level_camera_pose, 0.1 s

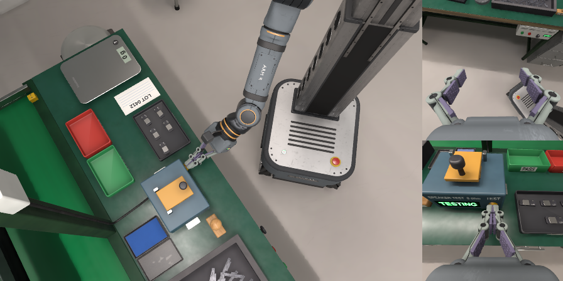R -67 992 243, -68 57 -45, -55 0 83, 0. L 623 788 39, -50 73 -46, -69 -2 72, 106. Camera 1784, -1 95 30, 100 1 0
R483748311432557455445500583000 L656697260450573454431498572106

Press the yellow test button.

R484748311432557455445500583000
